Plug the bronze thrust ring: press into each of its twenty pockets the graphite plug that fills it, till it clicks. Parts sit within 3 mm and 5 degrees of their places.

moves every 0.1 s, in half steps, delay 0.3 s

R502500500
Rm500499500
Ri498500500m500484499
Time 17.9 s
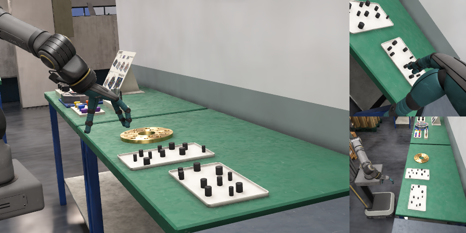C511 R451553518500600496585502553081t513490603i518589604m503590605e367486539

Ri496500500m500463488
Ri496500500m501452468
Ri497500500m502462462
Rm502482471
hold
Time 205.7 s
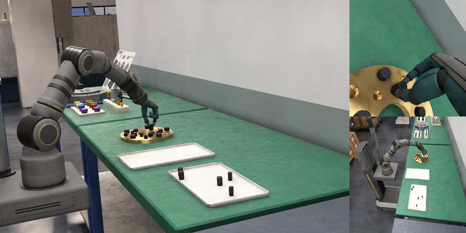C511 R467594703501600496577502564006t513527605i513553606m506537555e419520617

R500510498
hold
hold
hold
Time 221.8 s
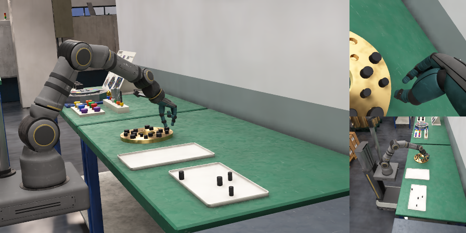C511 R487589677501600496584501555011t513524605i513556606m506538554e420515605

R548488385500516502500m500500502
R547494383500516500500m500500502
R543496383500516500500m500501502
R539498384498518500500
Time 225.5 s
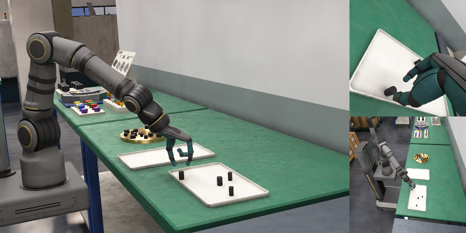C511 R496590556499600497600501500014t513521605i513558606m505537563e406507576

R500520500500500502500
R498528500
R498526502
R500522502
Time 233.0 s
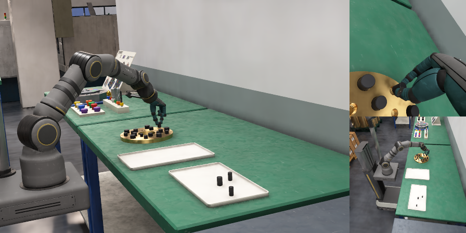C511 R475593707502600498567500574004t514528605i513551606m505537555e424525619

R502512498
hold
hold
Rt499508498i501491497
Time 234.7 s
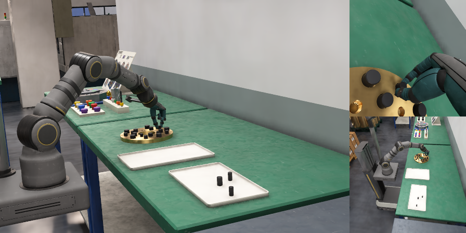C511 R475597707502600499567499574003t514528605i513550606m505537553e425526620

hold
R502494496t499508498i501492498
R502488494t500503499i501497499
R503474490t500499500i500501500
R509464483500504500500t500498500
R522464465500506500500t500497500i499502500
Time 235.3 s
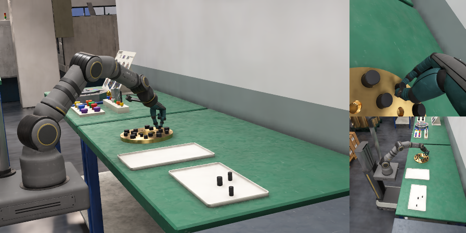C511 R475597707502600498567500574004t514528605i513550606m505537553e425526619

R537472446500510500500t499493500i499507500m500501503
R550478421500512502500t499493500m500499503
R553482407500514502500m500499507
R558484399500516500500t500498500
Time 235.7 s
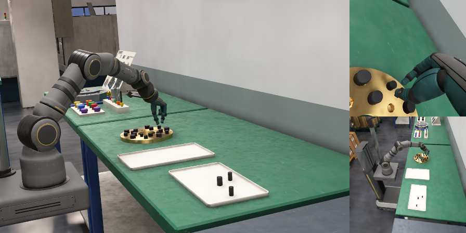C511 R477591703502600498568500573005t514527605i513551606m505537553e424523617

R560486394498518500500m500500504
R562488390498518500500m500500502
R562490388500518500500m500500502
R562494384500516500500
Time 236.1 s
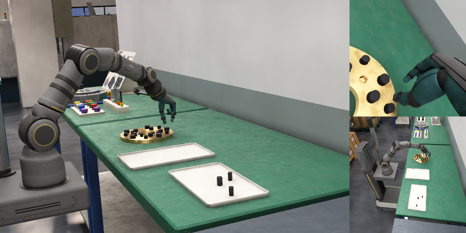C511 R487588687502600498575500567014t513520605i512558606m505536559e424518608

R561496380498516502500
R555494377498518502500
R549492375500518500500
R543490375500518500500
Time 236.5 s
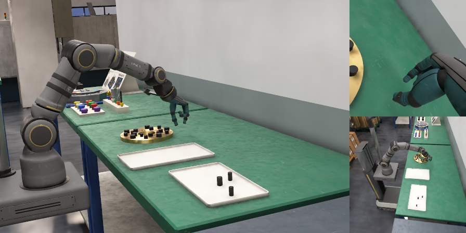C511 R498586667502600498582500557014t513520605i512558606m505536561e424515599

R539492376498518500500
R537494374498518502500
R537494374500518500500
R537496370500516500500
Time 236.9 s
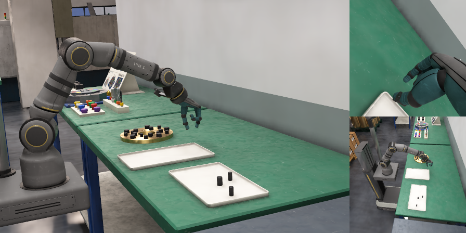C511 R508585643501600498588500548014t513520605i512558606m505536562e423513591

R533498370498516500500e502502458
R527500372498518502500
R521498375500518500500
R515500375500518500500
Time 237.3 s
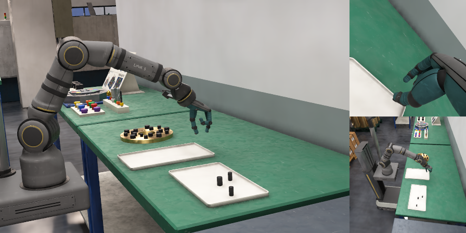C511 R515584619501600498593500537014t513520605i512558606m505536562e422512584

R513502371498518500500
R511504369498518500500
R509504369500516500500
R507500369500516500500
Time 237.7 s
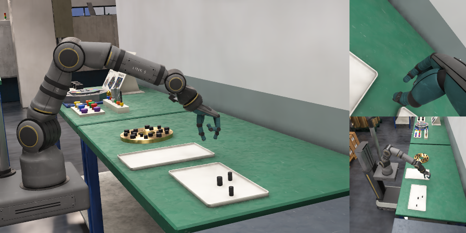C511 R519583595500600497596501526014t513520605i512558606m505536562e422513576

R505500370500518500500
R505502378498518500500
R504504388498516500500
R501504406498512500500
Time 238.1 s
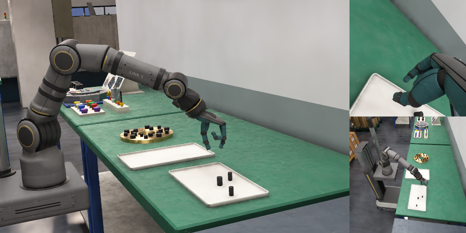C511 R521584570499600497599501515014t513520605i512558606m505536562e423514569

R498504422500510500500
R497508442500508500500
R500512458500506500500
R501516478
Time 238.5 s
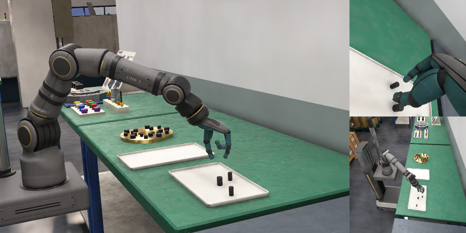C511 R522585548499600497600501505014t513520605i512558606m505536562e424517563

R502518492
R500516500
R500512502
hold
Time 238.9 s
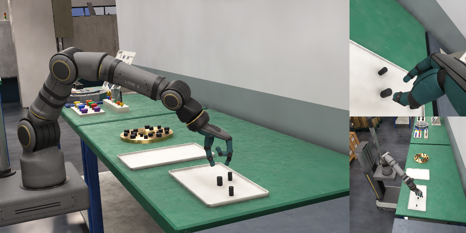C511 R521587540499600497600501501014t513520605i512558606m505536562e425519560

R500504500
hold
hold
hold
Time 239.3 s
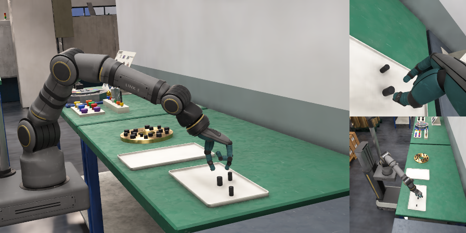C511 R521589539499600497600501501014t513520605i512558606m505536562e425520559

hold
hold
R500500502
R500500504
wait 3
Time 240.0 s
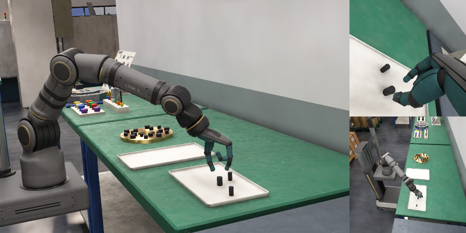C511 R521590540499600497600501501014t513520605i512558606m505536562e425520559

R500510502
R500522506500502502500
R498528506
R498528506
R498522504
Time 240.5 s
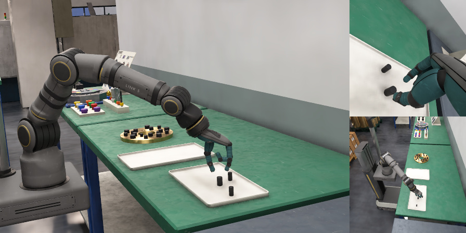C511 R521591540499600497600501501014t513520605i512558606m505536562e425520559

R500518502
hold
R502504500
hold
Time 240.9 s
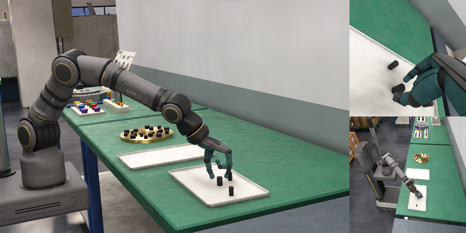C511 R521596541498600497600502500014t513520605i512558606m505536562e426521559

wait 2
R500500500t500507500i501493500
hold
Rt500507500i501493500
R500500500t500507499i501493499
Ri500495500
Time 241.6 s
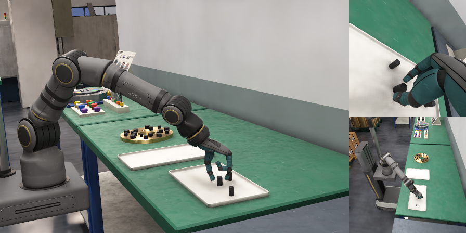C511 R521597541498600497600502500013t513521605i512557606m505536562e427521559

Rt500505498i500495498
Rt500506498i500494498m500500498
Ri501493497m500500497
R500494500i501494498
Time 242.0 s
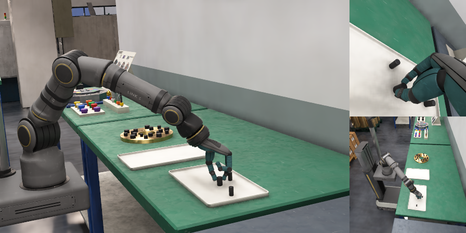C511 R521597541498600497600502500004t513527605i513551606m505536562e427521559

R500486500t501507498m500500497
R500470506500498500500m500500497
R501458514
R502452538500494500500m500500498
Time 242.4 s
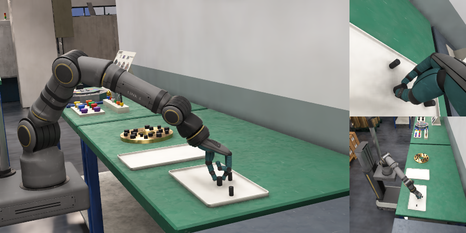C511 R521596541498600497600502500003t513527605i513550605m506536559e427521559

R504460566500492500500i501493498m500501498
R507472592500488500500
R508484612500486500500
R505490620500484500500
